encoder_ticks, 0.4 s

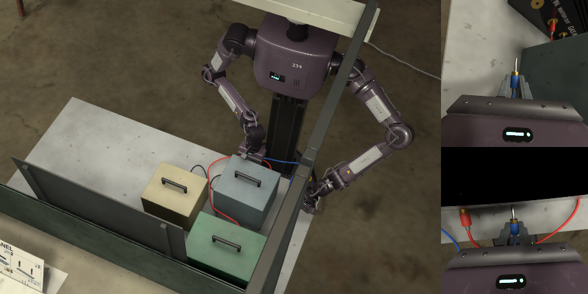R joints -7 25 -50 115 13 -84 46, 323 -63 62, 22 -2 -98, -8 -100 0, 17. L joints 66 56 -117 97 -4 -1 127, 473 151 65, 38 -56 -73, 0 -79 61, 16. Torso joints 876. Base. Camera 1442 221 2046, -50 -19 -85, -36 93 0
1964,2331,1480,3354,2193,1091,2572,17,2799,2690,715,3157,2004,2036,3494,16,876,0,0,2048

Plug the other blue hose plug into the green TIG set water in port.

1964,2318,1499,3349,2186,1090,2559,0,2799,2690,715,3157,2004,2036,3495,0,876,0,0,2048
